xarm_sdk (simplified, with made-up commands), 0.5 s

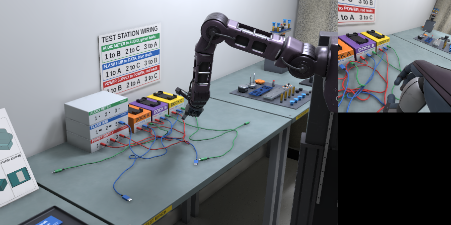R -49 -597 976, -4 -47 -88, -100 9 0, 11, tips 14 23 91, 14 56 92, 5 37 62, -9 34 55, -18 33 50. Base. Camera 1522 -163 1642, -89 -28 -37, -31 95 1
arm.set_servo_cartesian([-49.4, -596.6, 975.9, 179.7, -28.0, -94.8])
arm.set_gripper_position(115)
arm.move_thumb(14.4, 23.1, 91.0)
arm.move_index(14.2, 56.4, 92.0)
arm.move_middle(5.3, 36.8, 62.4)
arm.move_ring(-8.6, 34.1, 55.0)
arm.move_little(-18.4, 33.0, 49.6)
base.move(0.0, 0.0, 0.0)

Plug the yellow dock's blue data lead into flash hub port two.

arm.set_servo_cartesian([-49.0, -597.7, 975.1, 179.6, -27.9, -94.7])
arm.set_gripper_position(111)
arm.move_thumb(14.5, 23.1, 91.0)
arm.move_index(14.0, 56.4, 92.0)
arm.move_middle(5.3, 36.9, 62.6)
arm.move_ring(-8.7, 34.2, 54.7)
arm.move_little(-17.8, 33.3, 48.8)
base.move(-61.8, 40.5, 3.9)
